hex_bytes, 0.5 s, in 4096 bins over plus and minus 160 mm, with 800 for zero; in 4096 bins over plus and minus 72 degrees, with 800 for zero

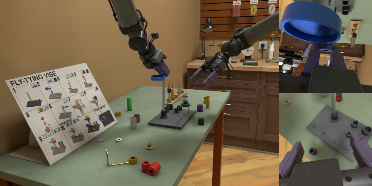R 259 251 1186, -72 64 -27, -35 0 94, 94. L 100 200 1167, 52 69 50, -70 0 72, 24. Base. Camera 424, -1 24 97, 100 3 0

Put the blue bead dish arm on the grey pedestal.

80080080080080080000082D8068587F97F5807FEF800800800
